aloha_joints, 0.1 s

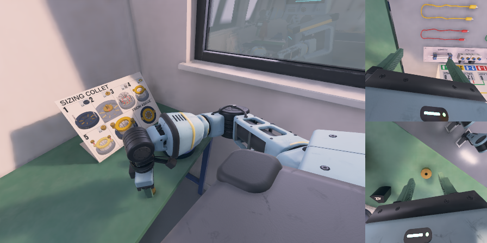R joints 89 41 -77 117 72 -95 17, 423 -162 56, 1 0 -100, -83 56 -1, 60. L joints 16 114 10 86 114 -93 0, 408 581 307, 0 0 -100, 0 100 0, 110. Torso joints 437. Base. Head -45 38. Camera 158 -61 541, 56 -56 -62, -71 -71 0
[0.278, 1.987, 0.166, 1.502, 1.981, -1.623, 0.005, 1.00, 1.552, 0.710, -1.346, 2.035, 1.253, -1.655, 0.303, 0.55, 0.437, 0.000, 0.000, 0.000, -0.785, 0.663]

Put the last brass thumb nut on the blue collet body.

[0.278, 1.988, 0.166, 1.502, 1.982, -1.623, 0.005, 1.00, 1.533, 0.712, -1.357, 2.028, 1.230, -1.638, 0.297, 0.55, 0.437, 0.000, 0.000, 0.000, -0.785, 0.663]
